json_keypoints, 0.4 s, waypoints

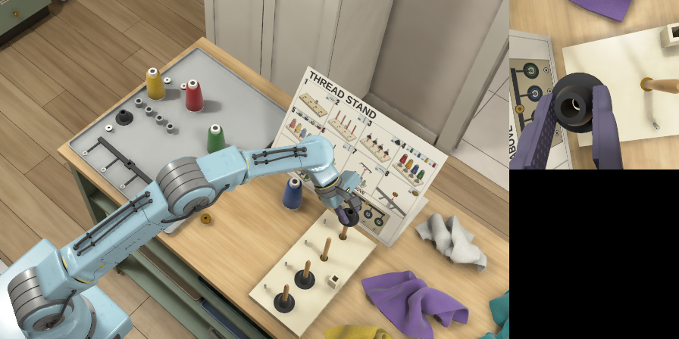R 676 -360 144, 0 -61 -79, -100 0 0, 30. Base. Camera -21 -639 1464, 42 34 -84, 66 -75 2
{"arm": {"points": [675.8, -286.5, 239.1, 701.0, -360.2, 144.4, 650.9, -360.3, 144.4]}, "base": [0.0, 0.0, 0.000]}

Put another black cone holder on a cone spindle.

{"arm": {"points": [676.5, -286.9, 186.2, 687.3, -360.5, 91.6, 667.0, -360.6, 91.5]}, "base": [0.0, 0.1, 0.000]}
